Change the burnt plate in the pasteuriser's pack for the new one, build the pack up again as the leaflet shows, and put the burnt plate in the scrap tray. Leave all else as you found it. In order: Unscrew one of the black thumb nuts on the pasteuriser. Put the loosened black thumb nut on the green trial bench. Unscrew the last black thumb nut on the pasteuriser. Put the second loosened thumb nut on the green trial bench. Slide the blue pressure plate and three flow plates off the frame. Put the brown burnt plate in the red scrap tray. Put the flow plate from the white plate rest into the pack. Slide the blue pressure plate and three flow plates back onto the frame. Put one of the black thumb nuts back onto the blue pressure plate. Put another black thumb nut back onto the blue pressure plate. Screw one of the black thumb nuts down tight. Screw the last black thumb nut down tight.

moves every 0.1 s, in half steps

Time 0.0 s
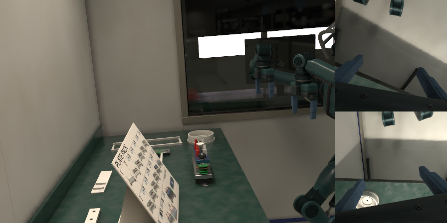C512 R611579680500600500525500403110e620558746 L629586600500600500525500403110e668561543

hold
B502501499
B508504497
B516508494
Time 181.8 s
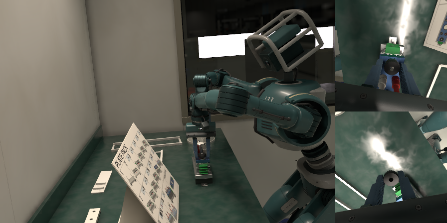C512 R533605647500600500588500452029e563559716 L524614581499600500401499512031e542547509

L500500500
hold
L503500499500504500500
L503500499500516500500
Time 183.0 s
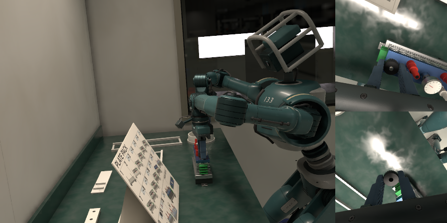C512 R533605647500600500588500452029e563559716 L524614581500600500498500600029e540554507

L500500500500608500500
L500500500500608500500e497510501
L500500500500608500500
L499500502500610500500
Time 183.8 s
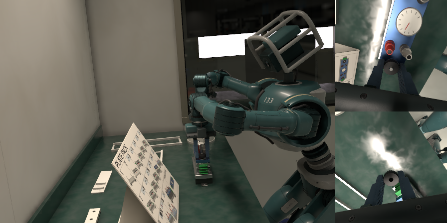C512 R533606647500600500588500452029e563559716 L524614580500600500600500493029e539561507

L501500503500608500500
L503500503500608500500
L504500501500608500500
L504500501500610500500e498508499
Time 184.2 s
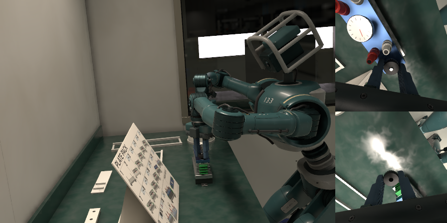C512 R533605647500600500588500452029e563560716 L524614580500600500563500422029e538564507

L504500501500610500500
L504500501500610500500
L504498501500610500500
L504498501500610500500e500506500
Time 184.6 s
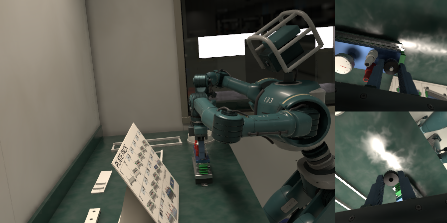C512 R533606647500600500588500452029e563559716 L523614580500600500495500400029e538566507

L504498501500610500500
L504498499501608498500
L504498499501604498500
L503500499500578500500e498502499
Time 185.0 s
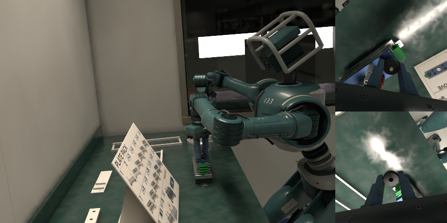C512 R533606647500600500588500452029e563560716 L523614581499600500419499441029e537569507

L502500501500548500500
L502500501501524498500
hold
hold
hold
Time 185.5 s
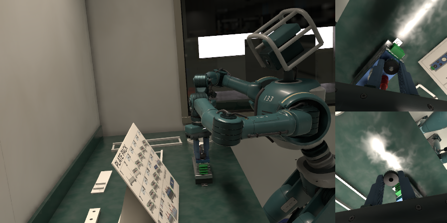C512 R533606647500600500588500452029e563559716 L523614581499600500411499455029e537568507

L503500499500500500514
L503500499500500500509
hold
hold
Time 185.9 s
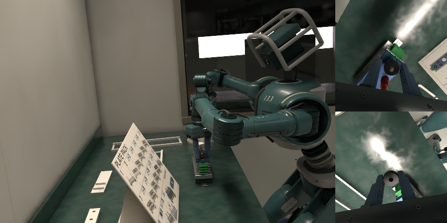C512 R533605647500600500588500452029e563558716 L524614581499600500411499455038e537568507

L500490500501492498500
L500474500501476498500
L497472501500450500500
L497486501500418500500
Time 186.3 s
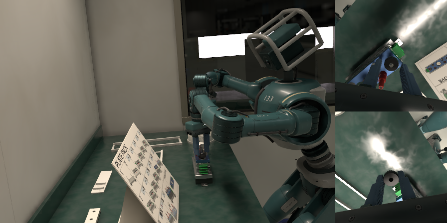C512 R533605647500600500588500452029e563558716 L523610581500600500422500438038e537566507

L500496500500398500500
L500500500500394500500e503484499
L500500500500392500500
L500498500500390500500
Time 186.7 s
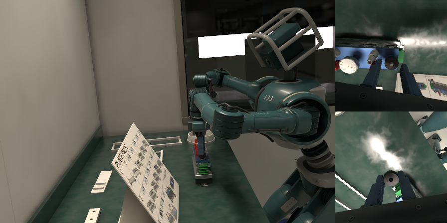C512 R533605647500600500588500452029e563558716 L524610581500600500490500400038e538563507

L500500500500392500500
L500500500500390500500
L500500500500392500500e504484499
L500500500500390500500
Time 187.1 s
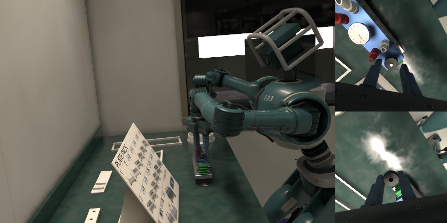C512 R533606647500600500588500452029e563559716 L524610581500600500567500426038e538561507

L502500501500392500500
L502500501502392501500
L502500501502392501500e505482497
L500500500500390500500
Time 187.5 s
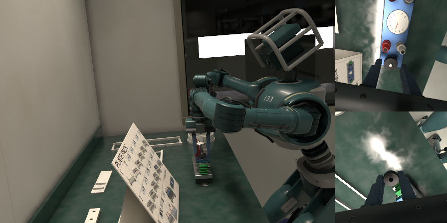C512 R533605647500600500588500452029e563558716 L524610581500600500600500499038e539558507

L500500500500390500500
L500500500500392500500
L500498500500392500500e506480502
L500500500500392500500
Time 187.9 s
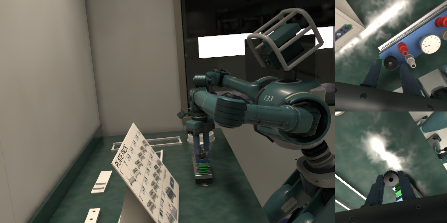C512 R533606647500600500588500452029e563559716 L524610581500600500567500574038e540554508

L498500499500392500500
L500500500500392500500
L499500502500392500500e505478504
L500500500500392500500
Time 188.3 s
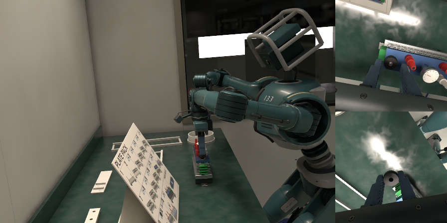C512 R533605647500600500588500452029e563558716 L524610581500600500492500600038e541550508

L500500500500390500500
L501500498500392500500
L500500500500392500500
L502500501500392500500e509474505
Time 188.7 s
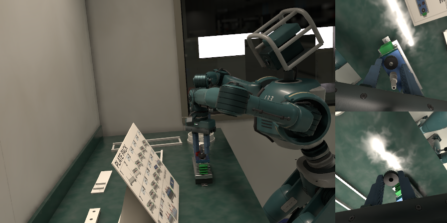C512 R533606647500600500588500452029e563558716 L524610581500600500427500568038e542546509

L500508500500408500500
L500524500500438500500
L500528500500466500500
L500516500500486500500
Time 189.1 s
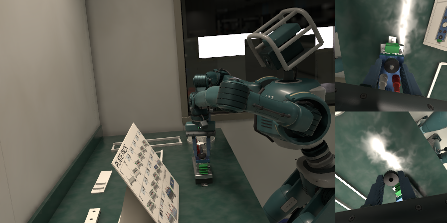C512 R533606647500600500588500452029e563558716 L524613581500600500401500516038e543544510

hold
hold
L500500500500500500462
hold
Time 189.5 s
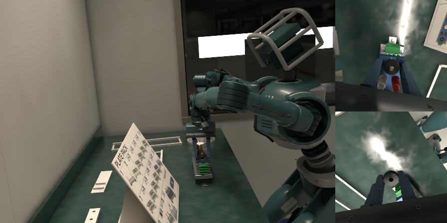C512 R533606647500600500588500452029e563558716 L524614581500600500401500512033e543545510

hold
hold
L501500498500504500500
L501500498500516500500
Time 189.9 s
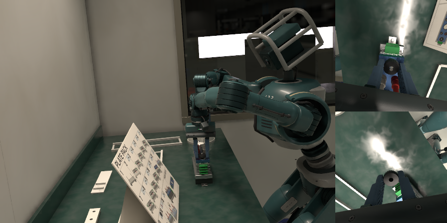C512 R533606647500600500588500452029e563558716 L524614581500600500401500513029e543545510

L501500498500534500500
L501500498500568500500
L501500498500596500500
L501500498500608500500
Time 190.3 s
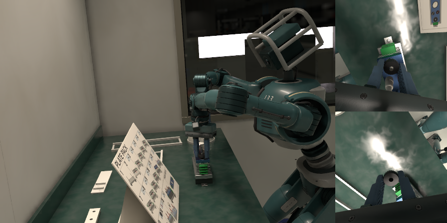C512 R533606647500600500588500452029e563558716 L524614581500600500418500558029e542548509

L500500500500608500500
L500498500500608500500e496512499
L500498500500608500500
L500498500500612500500
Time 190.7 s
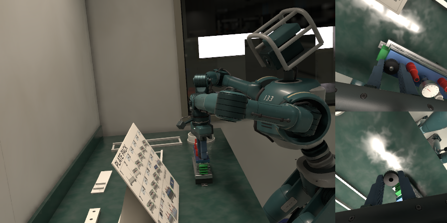C512 R533605647500600500588500452029e563558716 L524614581500600500487500599029e541551508

L500498500500612500500
L499498502500610500500
L499498502500610500500e497510501
L499498502500610500500
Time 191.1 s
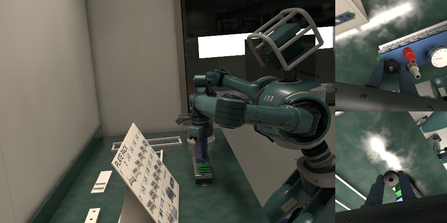C512 R533606647500600500588500452029e563558716 L524614581500600500565500576029e540555507

L501498503500610500500
L501498503500610500500
L501500503500612500500
L501500503500608500500e497508501
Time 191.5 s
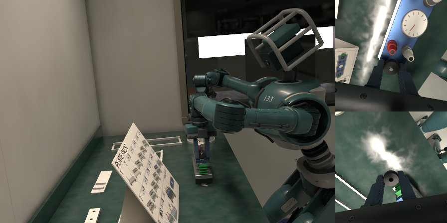C512 R533605647500600500588500452029e563559716 L524614580500600500600500502029e539559507

L501500503500610500500
L501500503500612500500
L503500503500610500500
L503500503500610500500e498508499
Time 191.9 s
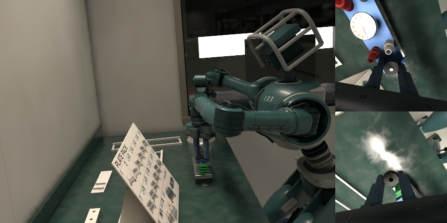C512 R533606647500600500588500452029e563559716 L524614580500600500568500427029e538562507

L504500501500610500500
L504500501500610500500
L504500501500606500500
L504500501500580500500
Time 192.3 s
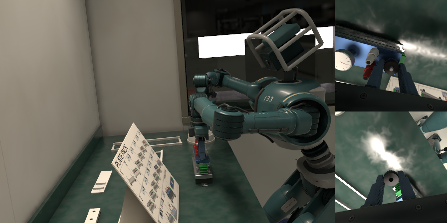C512 R533606647500600500588500452029e563559716 L523614580500600500503500400029e538564507

L504500501500550500500
L504500501500524500500
hold
L504500501501502498500
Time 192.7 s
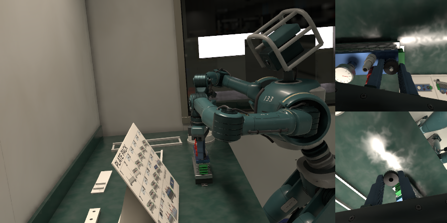C512 R533606647500600500588500452029e563559716 L523614580499600500471500404029e538565507

hold
hold
L504502501500522500500e500496500
L504502501500544500500
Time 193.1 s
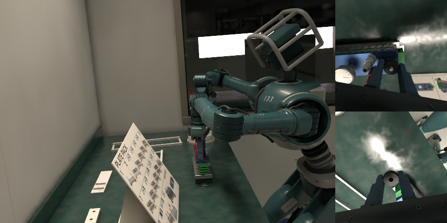C512 R533605647500600500588500452029e563558716 L523614581499600500464500407029e538565507

L504502501501552498500
L502502501501554498500
L502502501501554498500
L502504501501552498500
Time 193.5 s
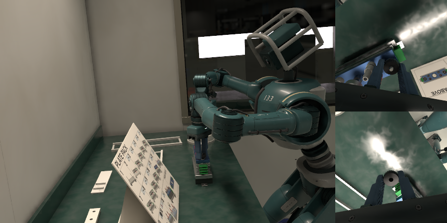C512 R533606647500600500588500452029e563558716 L523614581499600500431500428029e538566507

L502504501498552499500
L502502501498550499500
L503502499500530500500
hold
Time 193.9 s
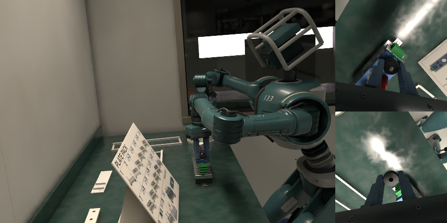C512 R533606647500600500588500452029e563558716 L523614581499600500411500454029e537567507

hold
L503502499498500499514
L503502499498500499509
L502502501500500500500
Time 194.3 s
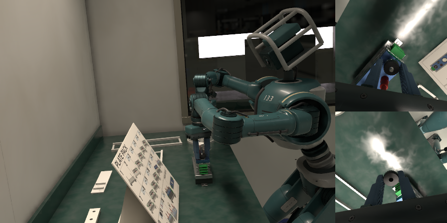C512 R533606647500600500588500452029e563558716 L524615581500600500411500455038e537567507

hold
L500496500500498500500
L500482500500484500500
L497468501500464500500e503474503
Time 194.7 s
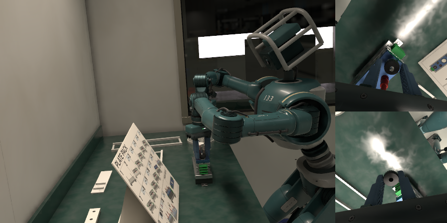C512 R533605647500600500588500452029e563558716 L524613581500600500413500450038e537566507

L498476499500434500500
L500492500500408500500
L500500500500396500500
L500500500500394500500
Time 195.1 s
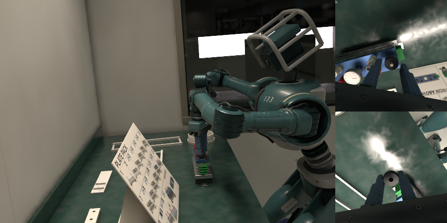C512 R533605647500600500588500452029e563559716 L524610581500600500459500409038e538563508

L500500500500392500500e503482497
L500500500500392500500
L501500498500394500500
L500498500502394501500
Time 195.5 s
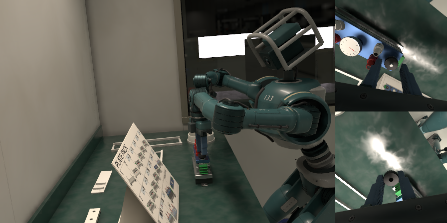C512 R533605647500600500588500452029e563558716 L524610581500600499529499404038e538559507

L502498501502392501500e507482498
L503500499500392500500
L500500500500394500500
L500500500500392500500
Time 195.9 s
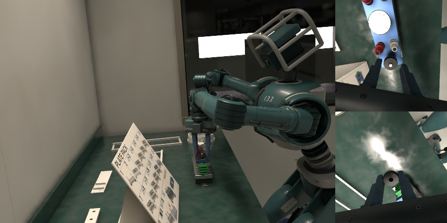C512 R533605647500600500588500452029e563559716 L524610581500600500594500466038e540556507

L500500500500394500500e504482499
L500502500500400500500
L498514499500422500500
L499526497500452500500
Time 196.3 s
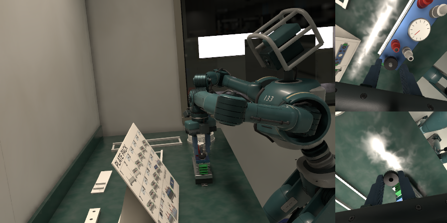C512 R533605647500600500588500452029e563558716 L524611581500600500593500536038e540554507

L501522498500478500500
L502510501
hold
hold
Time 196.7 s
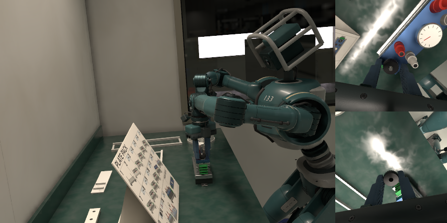C512 R533606647500600500588500452029e563558716 L524614581500600500589500545038e540555507

L500500500500500500462
hold
hold
hold
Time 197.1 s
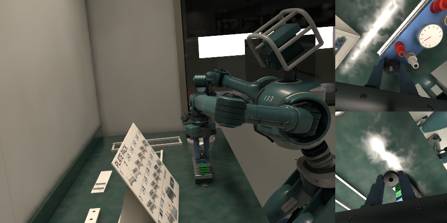C512 R533606647500600500588500452029e563558716 L524614581500600500589500545029e540555507

L502500501500504500500
L500500500500520500500
L500500500500538500500
L500500500500544500500
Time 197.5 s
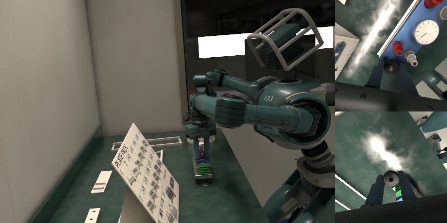C512 R533605647500600500588500452029e563558716 L524614580500600500595500532029e540555507

L502502501500544500500
L502502501500528500500
hold
hold
